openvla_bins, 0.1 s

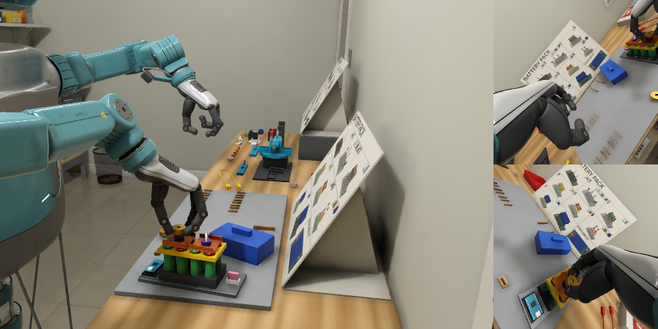R -121 110 782, -1 96 29, 99 -3 15, 16, tips 14 30 124, 24 62 125, 6 61 125. L -109 -67 1079, -3 96 29, -92 -14 37, 12, tips 18 -28 107, 18 -66 108, 6 -44 74. Camera 442, 2 -96 -28

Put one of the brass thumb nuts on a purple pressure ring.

128 128 128 128 165 139 3 128 128 128 128 128 128 128 128 128 128 128 128 128 128 128 31 128 128 128 128 128 128 128 128 128
